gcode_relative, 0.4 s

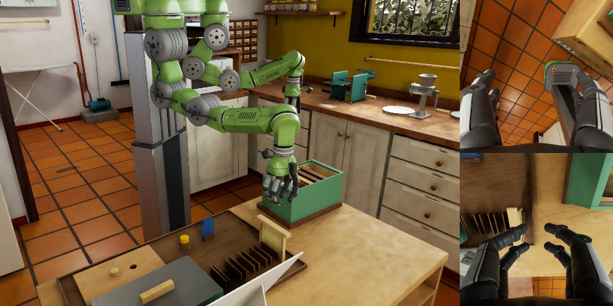R 538 -311 178, 0 1 -100, 50 87 0, 26, tips 19 -21 147, 18 21 147, -18 21 147, -18 -21 146. L 395 354 256, 0 0 -100, 0 -100 0, 126, tips 18 74 147, 18 -74 147, -18 -74 147, -18 74 147. Base. Camera 787 -1255 725, -38 85 -38, 92 40 -1

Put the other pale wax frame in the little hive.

T1 G91 G1 X-5.2 Y-46.7 Z-21.2 A-0.2 B-0.1 C0.5 S25.8
